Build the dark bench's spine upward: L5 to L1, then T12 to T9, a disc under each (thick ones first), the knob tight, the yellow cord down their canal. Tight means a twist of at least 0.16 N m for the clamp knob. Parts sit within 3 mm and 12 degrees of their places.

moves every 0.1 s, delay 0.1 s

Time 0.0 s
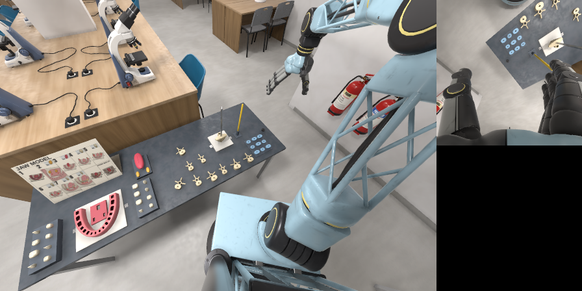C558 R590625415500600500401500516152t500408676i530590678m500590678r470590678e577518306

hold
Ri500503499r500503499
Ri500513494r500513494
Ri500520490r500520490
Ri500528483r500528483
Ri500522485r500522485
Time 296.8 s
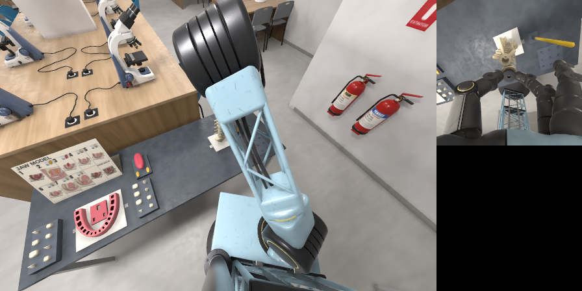C558 R505657419499600500600501492020t500477675i530596676m500520677r470594676e498537314

R500500498500546500500e477512495
R500500499500544500500
R500500499500540500500
R500499499500536500500
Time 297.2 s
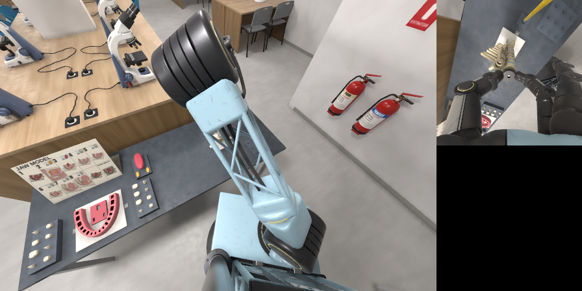C558 R506657419499600501567501426020t500476675i530596676m500520677r470594676e489542313

R500500499500532500500
R500500499500528500500
R498500498500524500500
R499500499500521500500
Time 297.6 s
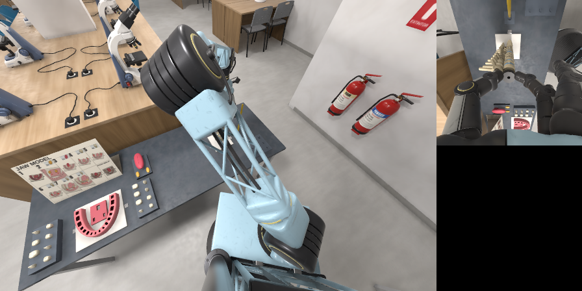C558 R506657419500600501535501406020t500476675i530596676m500520677r470594676e483546312

R500500500500518501500e490509500
R500500500500514501500
R500500500500511500500
R499500500500507500500
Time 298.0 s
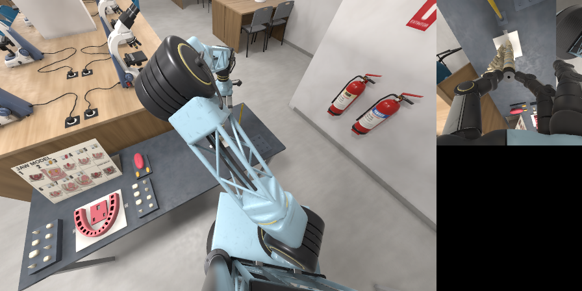C558 R506657419500600501512501401020t500476675i530596676m500520677r470594676e480549312

hold
hold
hold
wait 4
Rt500525489i500499500m500463481
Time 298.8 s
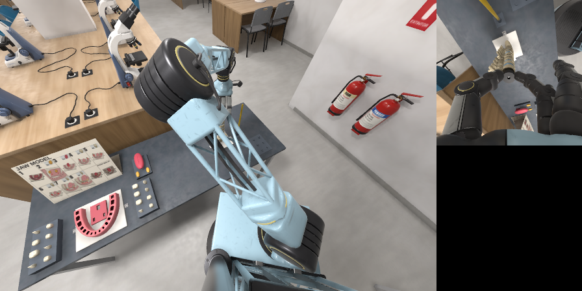C558 R506656419500600501507501400020t500477675i530595676m500520677r470594676e480549312

R497499500t500511496m500484494
Rt500499500i500501500m500499500
Ri500501500m500501500
Rt500499500
hold
Rt500498500i500503498m500501500r500504498
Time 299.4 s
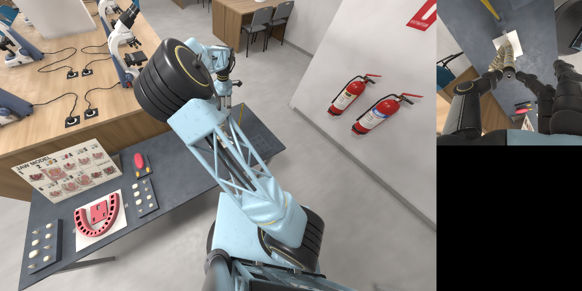C558 R506656419500600501507501400026t500474676i530596676m500523678r470594676e480549312

Rt500494500i500509495m500506500r500510495
Rt500489500i500517490m500511500r500515492
Rt500491500i500516490r500521488
Rt500495500i500516489m500505500r500515490
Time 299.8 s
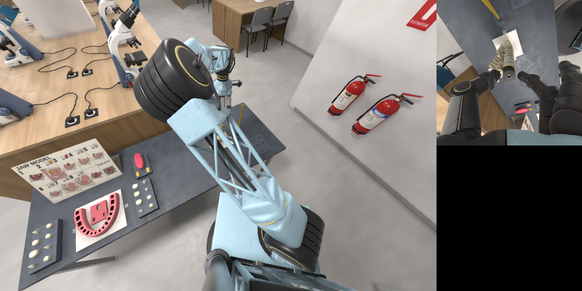C558 R505656419500600501507501400043t500466676i530610668m500532678r470609668e480549312

R501498500i500513490r500512492
R500493499i500510493r500509493
R502487499500499500500
R510488502500494500500i500503498
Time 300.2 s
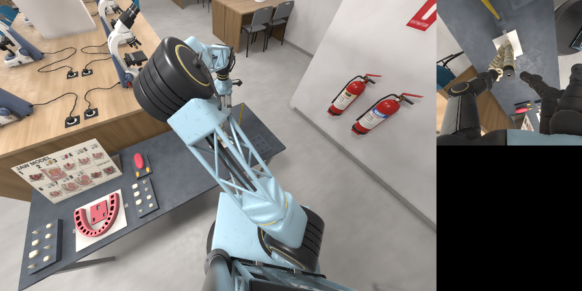C558 R506653419500600501509501400045t500465676i530624658m500533678r470623658e481548311

R520493505499489500500
R527501511499485500500r500501499
R529505515499482500500
R529507519498481500500
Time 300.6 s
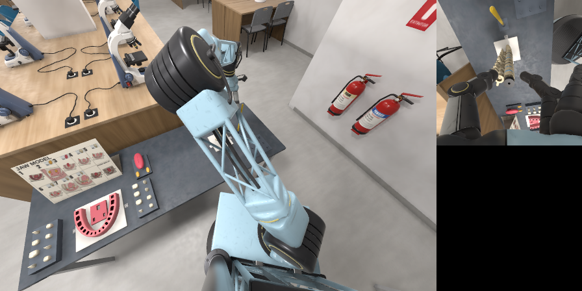C558 R516653423500600500529500404045t500465676i530625657m500533678r470624657e488546317

R529509520498481499500
R529511519499481499500
R528513517499481500500
R528513516499481499500
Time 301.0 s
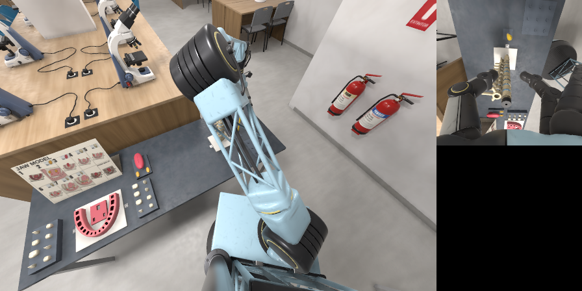C558 R530658432502600496559496419045t500465676i530625657m500533678r470625657e496550329

R527512515500482499500
R522509512500484499500
R518505510500488499500e509506512
R512504507500492500500e504506508
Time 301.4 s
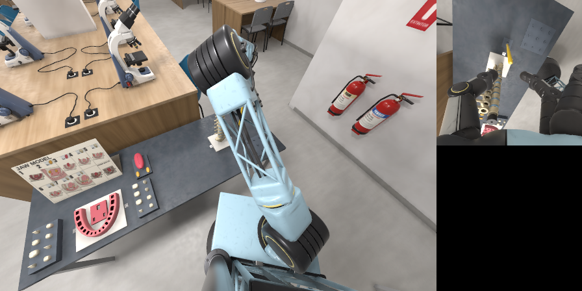C558 R539662437504600496575494434045t500465676i530625657m500533678r470625657e502553336

R506503505500495500500e503504505
R502501503
hold
hold
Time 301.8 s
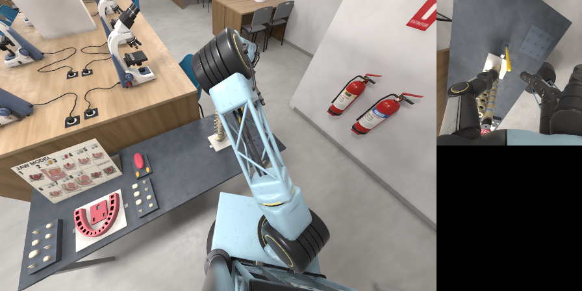C558 R540663439504600496577494436045t500465676i530625657m500533678r470625657e503554338

hold
hold
R501508499t500503500m500496500
R501515499t500505500m500495500
R501518500m500495500
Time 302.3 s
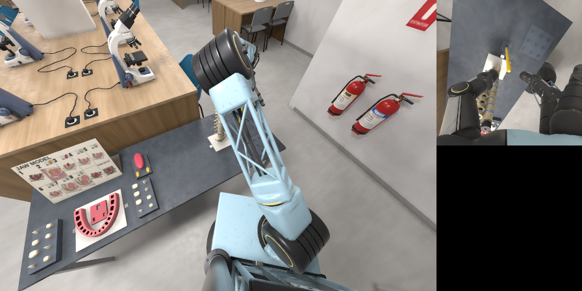C558 R540667438504600496577494436039t500467676i530625657m500530678r470625657e503555339

R501516501t500505500m500495500
R501511500m500495499
R500506500t500512497i500497502m500481494r500495504
Rt500502500i500500499m500499500r500500499
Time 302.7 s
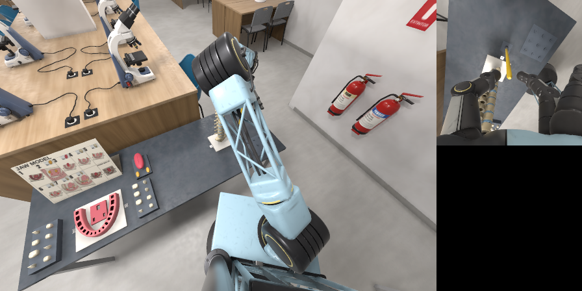C558 R540671439504600496577495436020t500475675i530623659m500518675r470622659e502557340

Ri500501499r500501499
hold
Rm500504501
hold
